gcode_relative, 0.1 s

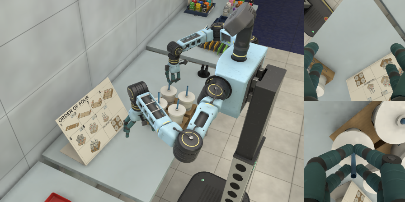R 436 -123 217, 0 1 -100, -85 53 1, 0, tips 18 -8 131, 19 6 130, -19 9 131, -19 -12 131. L 320 402 334, 0 0 -100, 64 77 0, 105, tips 18 60 131, 19 -60 131, -19 -60 131, -19 61 131. Base. Camera -219 1170 1325, 39 -64 -66, -85 -53 0

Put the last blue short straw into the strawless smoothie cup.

T1 G91 G1 X0.0 Y0.0 Z0.0 A0.0 B0.0 C0.0 S12.0
T1 M100 (thumb) 0.0 -10.9 1.4
T1 M100 (index) 0.0 12.1 1.6
T1 M100 (middle) 0.0 12.1 1.7
T1 M100 (ring) 0.0 -10.5 1.5
T2 G91 G1 X0.0 Y0.0 Z0.0 A0.0 B0.0 C0.0 S104.4
